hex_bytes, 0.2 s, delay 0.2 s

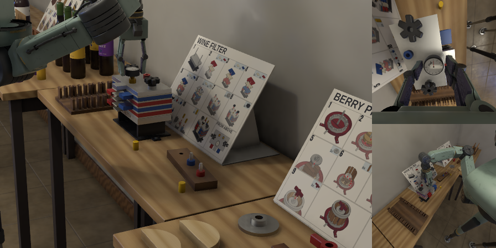R -147 459 1731, 0 100 0, -96 0 -29, 52. Base. Camera 655, 1 34 94, 100 -3 0

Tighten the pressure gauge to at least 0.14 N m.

7FC7F97FE803805323912800800800
